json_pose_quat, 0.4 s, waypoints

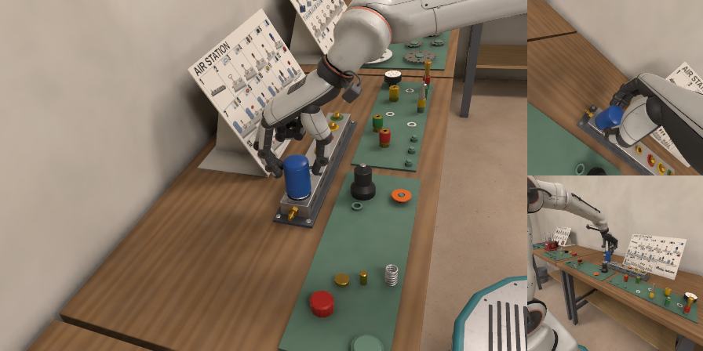R 661 147 103, -1 -2 -100, 99 14 -1, 55, tips 21 28 177, 34 105 178, 9 105 178, -14 57 93, -30 56 84. Base. Camera 396 801 598, 38 -72 -58, -92 -37 -13
{"arm": {"position": [0.661, 0.147, 0.103], "rotation": [0.001, 0.654, 0.756, -0.009], "gripper": 0.055, "thumb": [0.021, 0.028, 0.177], "index": [0.034, 0.105, 0.178], "middle": [0.009, 0.105, 0.178], "ring": [-0.014, 0.057, 0.093], "little": [-0.030, 0.056, 0.084]}, "base": [0.000, 0.000, 0.000]}

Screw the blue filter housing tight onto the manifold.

{"arm": {"position": [0.662, 0.146, 0.105], "rotation": [0.000, 0.478, 0.879, -0.004], "gripper": 0.056, "ring": [-0.014, 0.057, 0.094]}}
